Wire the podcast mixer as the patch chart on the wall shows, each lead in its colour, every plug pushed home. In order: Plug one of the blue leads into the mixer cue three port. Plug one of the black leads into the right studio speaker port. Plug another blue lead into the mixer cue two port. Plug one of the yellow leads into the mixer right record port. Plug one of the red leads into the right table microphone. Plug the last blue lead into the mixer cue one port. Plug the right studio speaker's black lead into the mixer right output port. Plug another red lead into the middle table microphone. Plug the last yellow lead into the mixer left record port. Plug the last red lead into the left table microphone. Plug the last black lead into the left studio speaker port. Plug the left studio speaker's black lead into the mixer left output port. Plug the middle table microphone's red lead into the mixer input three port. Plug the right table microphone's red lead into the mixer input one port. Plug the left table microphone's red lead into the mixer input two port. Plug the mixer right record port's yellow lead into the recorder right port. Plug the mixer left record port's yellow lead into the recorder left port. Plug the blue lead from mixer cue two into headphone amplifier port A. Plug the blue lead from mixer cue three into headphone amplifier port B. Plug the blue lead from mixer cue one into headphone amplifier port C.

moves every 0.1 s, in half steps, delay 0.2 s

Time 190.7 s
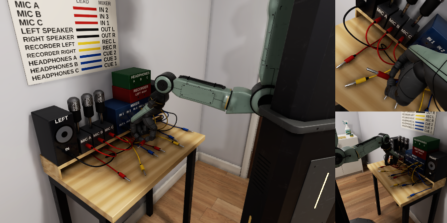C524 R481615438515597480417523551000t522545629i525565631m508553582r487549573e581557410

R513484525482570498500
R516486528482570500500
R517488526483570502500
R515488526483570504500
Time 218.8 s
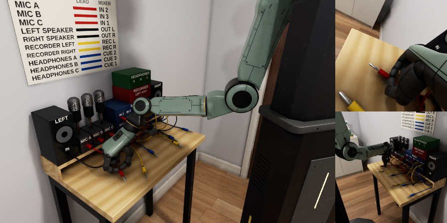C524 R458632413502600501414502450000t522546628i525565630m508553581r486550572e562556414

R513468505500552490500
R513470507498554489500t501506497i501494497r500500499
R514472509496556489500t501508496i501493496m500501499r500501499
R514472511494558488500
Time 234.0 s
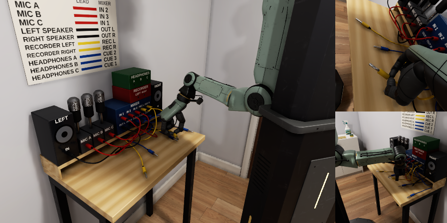C524 R511622468514599500402514484000t522545629i525564631m508554577r486552568e580557407

R503466503493564494500i502490494
R502466502491564494500
R497464503489564493500
R494462507489564493500
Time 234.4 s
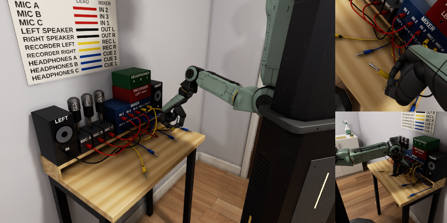C524 R511614468517598487407520532000t522545629i525564631m508554576r486552567e584556403

R492462508487564495500
R490462510484566498500
R487460511482568500500
R487460513482568500500
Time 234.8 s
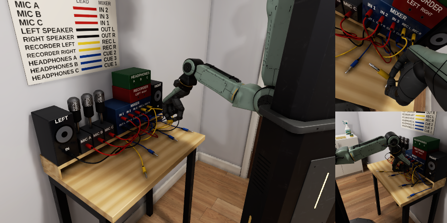C524 R510606469510595471434528570000t522545629i525564631m508554576r486552567e584556404

R485458513483568502500
R485460513484570507500
R480464514486570509500
R478470515488568509500
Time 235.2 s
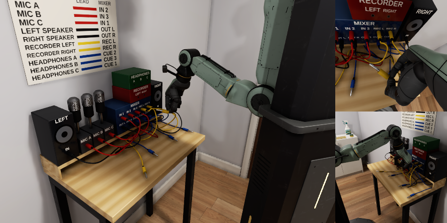C524 R506597471489590458477539589000t522545629i525564631m508554576r486552567e580557408

R471474518491568512500
R468484521495566513500
R466496523500560510500
R464506523500550508500
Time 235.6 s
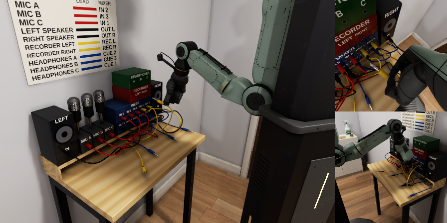C524 R500589475460584464522547586000t522545629i525564631m508554576r486552567e577557411

R464516523501540506500
R468522521501532504500
R473524520502524502500
R480520516502516500500
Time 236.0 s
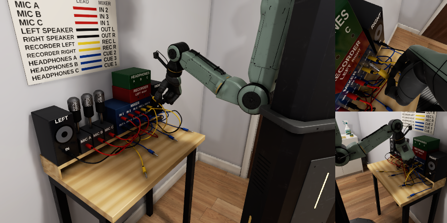C524 R491590481444581483550550571000t522545629i525564631m508554576r486552567e574557414

R486514509502510500500t501507496i501493496
R493508505t501506497i501494497
R498504502500502500500t501505498i501495498
hold
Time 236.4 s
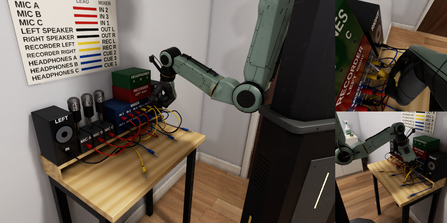C524 R486595485441580492559550564000t522545629i525564631m508554576r486552567e570557416

hold
R496498499i501495497
R490498498
R488498499
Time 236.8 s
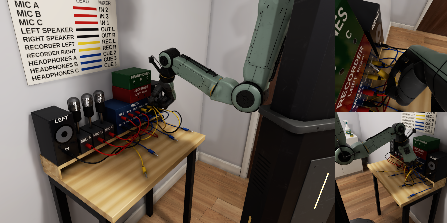C524 R486595485441580492559550563000t522545629i525563631m508554576r486552567e570557416

R487498501500498500500
R489498504
R490498506
R490498508
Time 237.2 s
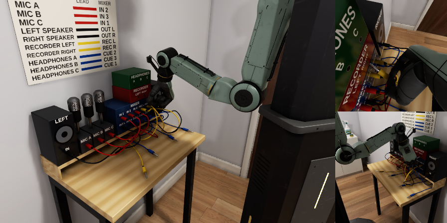C524 R483595485441580492559550564000t522545629i525563631m508554576r486552567e569556417

R492498508
R498496508
R502488509500500498500t501506497i501494497
R506482512502498498500t501507496i501493496
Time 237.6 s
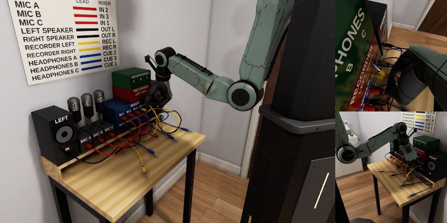C524 R482595486441581491559550564000t522545629i525564631m508554576r486552567e567556419

R507478514502498498500t502508496i502492495
R507476514502498498500t502509495i502491494
R505474513502498498500t503510495i502490494
R505474513502498498500t503511495i502489494
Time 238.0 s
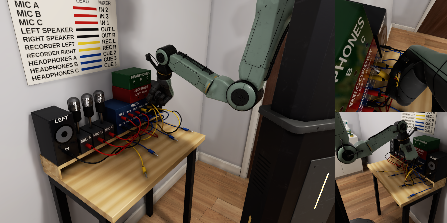C524 R484592487443581491559548565000t520545629i525564632m508554576r486552567e566556419

R505476513502498498500
R504482511502498498500
R505488507
R503492505
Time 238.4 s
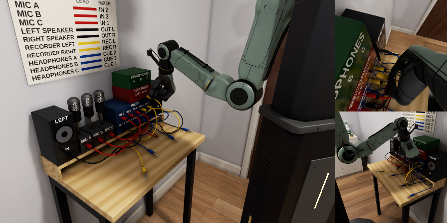C524 R486588489444582491559547566000t521545630i525564632m508554576r486552567e566556420

hold
hold
hold
hold
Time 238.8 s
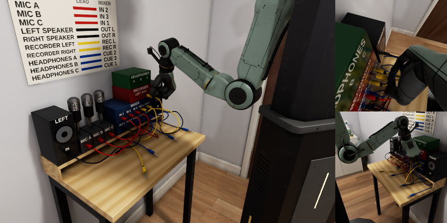C524 R486586490445583491558546567000t521545630i525564632m508554576r486552567e566556421

R498498502502500498500
R493498505504500499500
R486498507504500499500
R481498510506502499500
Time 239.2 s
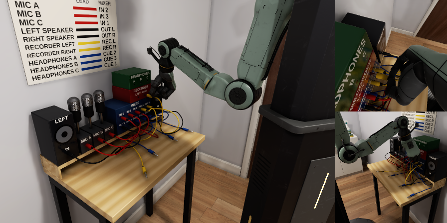C524 R486586490445583492559545567000t521545630i525564632m508554576r486552567e565556421

R479500512506502501500
R476500513505502503500
R476498513505502503500
R476498513505502505500
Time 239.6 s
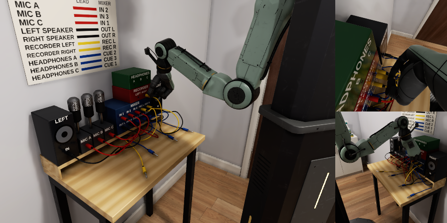C524 R484587491446584495560542568000t521545630i525564632m508554576r486552567e564556421

R478498514
R479496512
R478496514503500503500
hold
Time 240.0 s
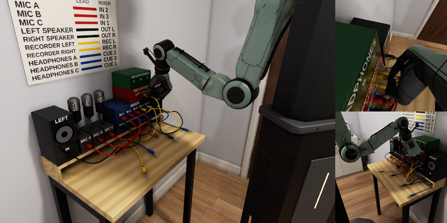C524 R482587493444583498560542568000t521545629i525564632m508554576r486552567e563555421

hold
R481496510t503511494i502488493
R484496509t502507496i501493495m500499503r500499503
R488496506t502499498i500502497m500497506r500499506
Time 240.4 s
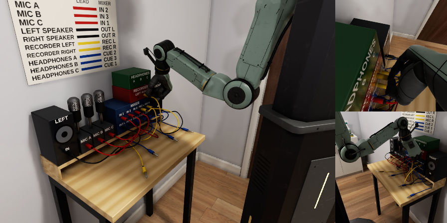C524 R482587493444583499560542568000t521546629i525565632m508554576r486552567e563555421

R496496501t502494500i499508499m500498507r500497510
R502496498t502493500i499508499m500499510r500497508
R509498496i499507500r500499506
R516496493i500503500m500501506r500500503
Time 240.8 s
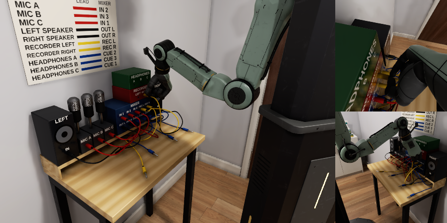C524 R481586493443582500560542569000t522543628i524570630m508552582r486549575e564556421

R521488490
R527480490498498500500i500499500
R531474489498494500500
R536472477498484498500
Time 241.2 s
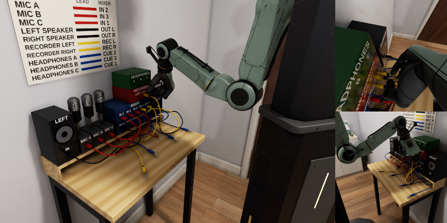C524 R485584491443582499559542569005t523539629i524574631m508553590r486549580e566556419

R541472464497470495500
R539480454496454491500
R533490444494440488500
R524504442497432487500
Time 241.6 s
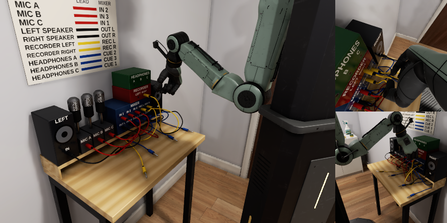C524 R494578484446583488548542577005t523539629i524574630m508553590r486549580e572557416

R511514445499428487500
R501526449501428486500
R495532452503428486500
R491536449505428489500
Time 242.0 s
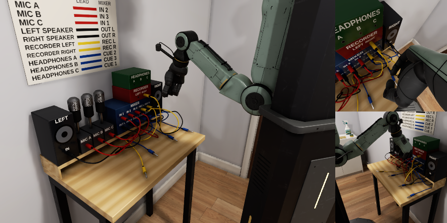C524 R499580471468588464507540591005t523539629i524574630m508553590r486549580e577557412

R489534448507428489500
R491534449509428490500
R490534446510430492500
R488536444512432494500
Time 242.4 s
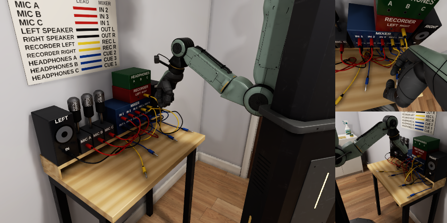C524 R498588459499591459460537584005t523539629i524574630m508553590r486549580e578557410

R484540443513434499500
R478552442516440504500
R472564442516446510500
R462574440516452518500
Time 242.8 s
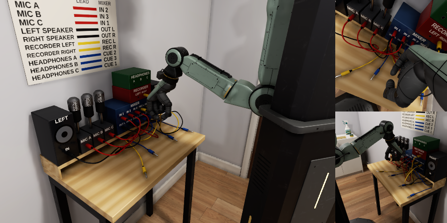C524 R496597447521594474424532557005t523539629i524574630m508553590r486549580e581557409

R457580439515456524500
R459580439511454525500
R463574444509452525500
R472564459505454522500
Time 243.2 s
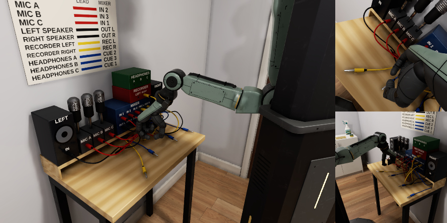C524 R487614435516599494405517526005t523539629i524574630m508553590r486549580e589556407

R482552471500458518500
R488534483499466514500
R494520492498478510500
R498510498499490504500
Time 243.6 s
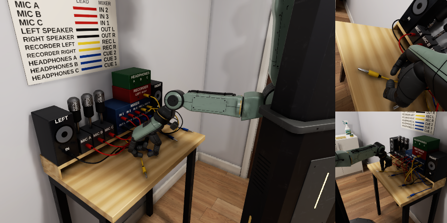C524 R481627426503600500400503493005t523539629i524574630m508553590r486549580e590556407

R500504500500498502500
R500500500
hold
R498500498500498500500
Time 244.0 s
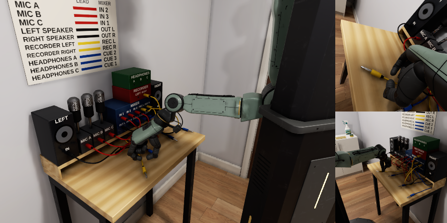C524 R481629426500600500401500485005t523539629i524574630m508553590r486549580e589556407

R497502493500492500500
R497504487500486500500
R495512485498482500500
R493518484498482500500
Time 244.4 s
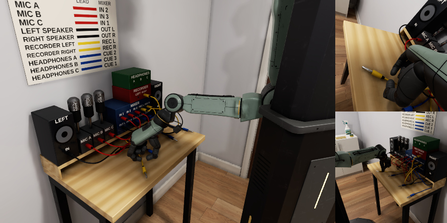C524 R480629425500600500402500481005t523539629i524574630m508553590r486549580e589556407

R496524491500490500500
R500528498500496500500
R500522498
R498514500
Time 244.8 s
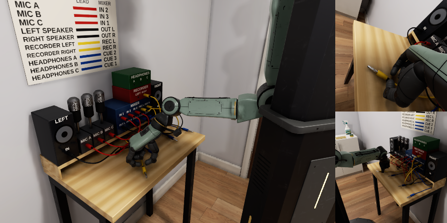C524 R479634422500600500404500471005t523539629i524574630m508553590r486549580e586557408

R500508500
hold
hold
Rt499503500i500497501
Rt500505500i501496501
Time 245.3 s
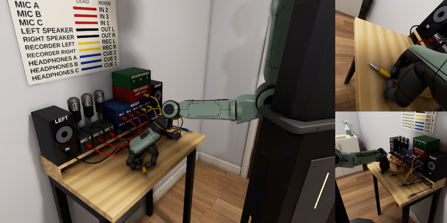C524 R479636422500600500404500471005t523539629i524573630m508553590r486549580e585557408

hold
Rt500504500i500495500
Rt500503500i500495500
Rt500503500
Rt500501499i500498500
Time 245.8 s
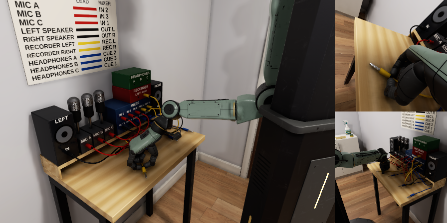C524 R479636422500600500404500471000t523544629i525569630m508553590r486549580e585557408

Rt501505497i501495498m500500497r500500497
Rt501509495i502491496m500499496r500500496
Rt501510495i502491495
Rm500500496r500500497
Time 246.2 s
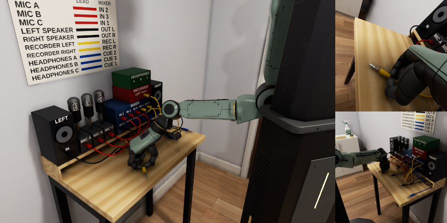C524 R479636422500600500404500471000t522545629i525567630m508553589r486549579e585557408

Rm500500496r500500497
Rm500500496r500500497
Rm500500496r500501497
Rm500500496r500501497
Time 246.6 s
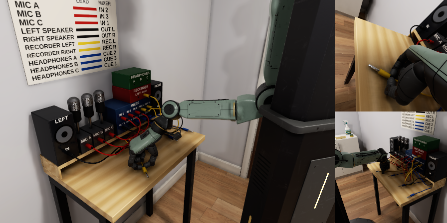C524 R479636422500600500404500471000t523546628i525565630m508552584r487549574e585557408

R502498498
R503494497500502500500m500500497r500501497
R503484497500508498500
R505474497501516494500m500501498r500501498
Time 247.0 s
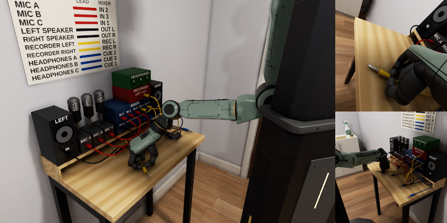C524 R479636422500600500404500471000t523546628i525565630m508552579r486550571e585557408

R509468498502528492500r500501498
R510464502500538490500
R509462506499542487500
R508458512497546487500
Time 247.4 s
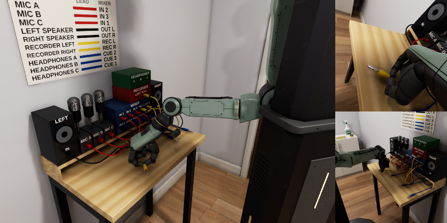C524 R481631421504600500401504484000t523546628i525565630m508553577r486551568e589556408

R505454515495552487500
R503450521491558486500
R504442528487562487500
R507442534484564488500
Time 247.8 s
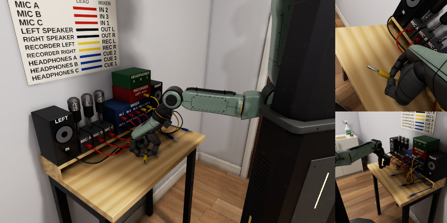C524 R483622423512599494403513519000t522546628i525565630m508553577r486551567e590556408

R508446539484564490500
R508450539483566492500
R510456539483566494500
R511458540484566498500
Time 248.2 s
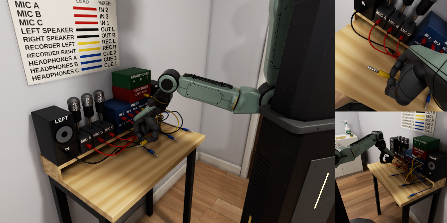C524 R484609430513596476424525560000t522546628i525565630m508553577r486551567e586557409

R513460540484566500500
R515462540483566502500
R515462542483566502500
R512464546487566505500
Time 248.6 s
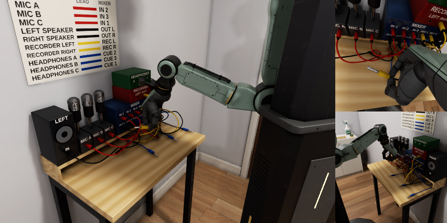C524 R486600438497592461463535586000t522546628i525565630m508553577r486551567e583557409

R509470551488566508500
R506476563491564510500
R503482575495564511500
R497490575498560510500
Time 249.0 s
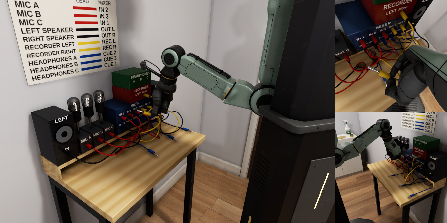C524 R488592448471586459507545589000t522546628i525565630m508553577r486551567e581557409

R490498572500554510500
R482510560503546507500
R478518544503536505500
R474522531503526503500
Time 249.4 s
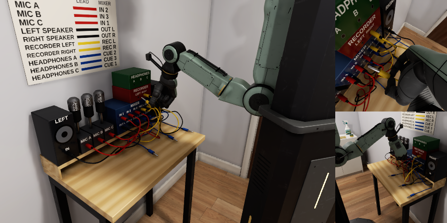C524 R486589465447581475541550576000t522546628i525565630m508553577r486551567e577557411

R478522524502520500500
R483518519502516500500
R489512512502510500500
R494506507
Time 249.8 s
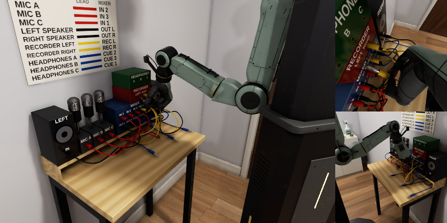C524 R481594474442580489556550566000t522546628i525565630m508553577r486551567e571557415

R500502502500502500500
hold
hold
R498500500
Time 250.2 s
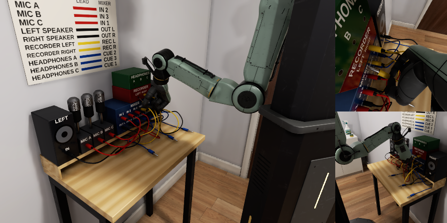C524 R480595476441580492559550563000t522546628i525565630m508553577r486551567e570557415

R496502501
R495504505
R492504508
R490502508
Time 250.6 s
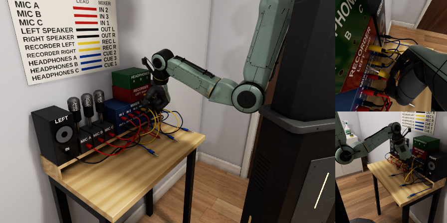C524 R479596476441580492559550563000t522546628i525565630m508553577r486551567e569557416

R490500508
R490500508
R490498508
R492498506
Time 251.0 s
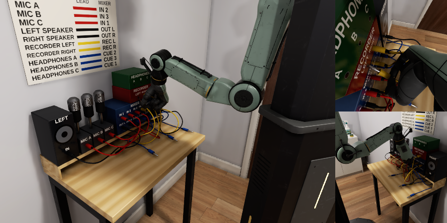C524 R477596478441580492559550563000t522546628i525565630m508553577r486551567e567556417

R497494505503498497500
R499488506505498495500
R501482506508498492500
R503476507510496490500
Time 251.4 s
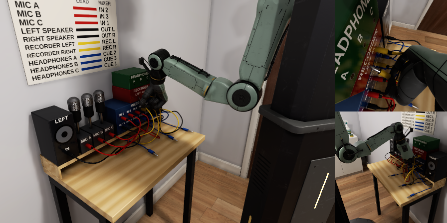C524 R476596479442581493560548564000t521546628i525566630m508553577r486551567e566556418

R504474509510496490500
R504474509508498492500
R503474507508496492500
R501474506510496490500
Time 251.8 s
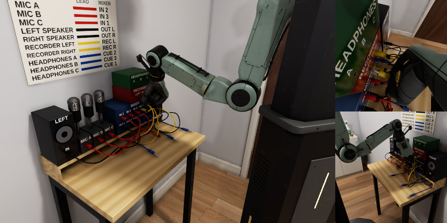C524 R479592479448585497562540568000t521546628i525566630m508553577r486551567e565556418

R501480504508498492500
R503486503506498493500
hold
R502496500t502507496i501492496m500501499
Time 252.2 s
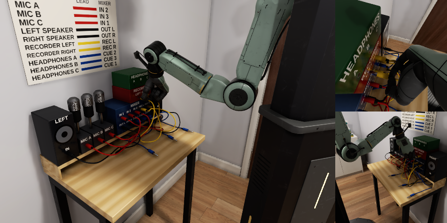C524 R479588481453588501563532571000t521546628i525566630m508553577r486551567e563556418

Rt501505498i500495498
Ri501494497
R500500500502500500500
R498500502507500497500t502504498i501496498
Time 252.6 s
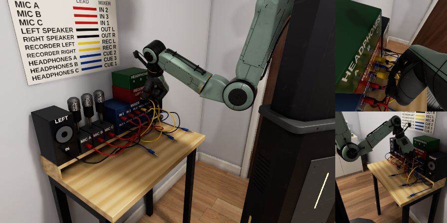C524 R480587481454589502563531572000t521546628i525566631m508554576r486551567e562556418

R493498505512500492500
R486498507517500488500
R482498508522502485500t502506497i501495497
R477498511519502490500i501494497
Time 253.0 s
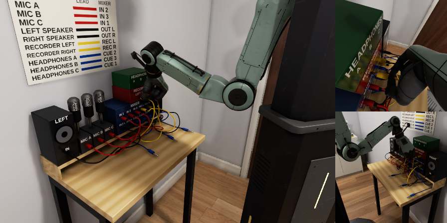C524 R479587481458590508564523574000t522546629i525566631m508554576r486551567e562555418

R477498511513500497500t501507496i501493496
R474498515508500502500t502508496i502492496
R474498517505500503500t502509495i502491495
R476498515503500505500i502490495
